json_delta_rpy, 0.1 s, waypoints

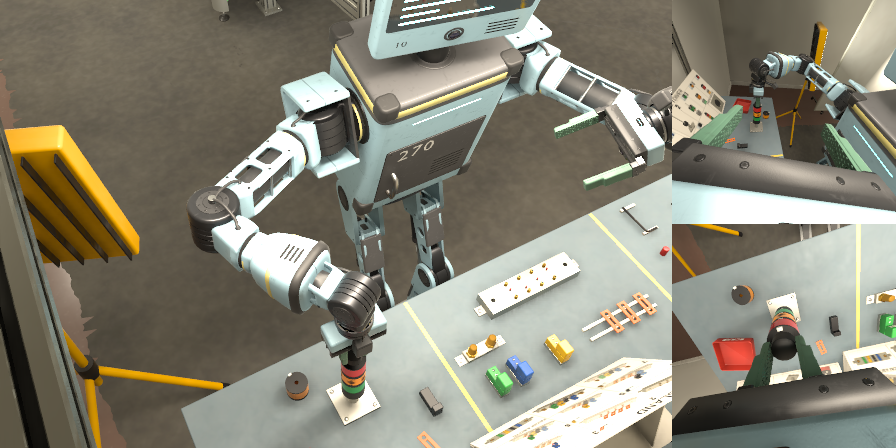R 450 -398 238, 0 0 -100, 2 100 0, 32. L 442 25 572, -25 -91 -34, -96 27 -1, 110. Base. Camera 918 -649 1376, -54 25 -80, 45 89 -2

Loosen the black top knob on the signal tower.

{"right": {"position": {"x": 0.3, "y": 0.2, "z": -0.4}, "rotation": {"roll": 0.0, "pitch": 0.0, "yaw": 22.1}, "grip": 0.21}, "left": {"position": {"x": 0.1, "y": 0.0, "z": 0.7}, "rotation": {"roll": 0.0, "pitch": 0.1, "yaw": -0.2}}, "base": {"forward": 0.1, "left": 0.1, "turn_left": 0.0}}
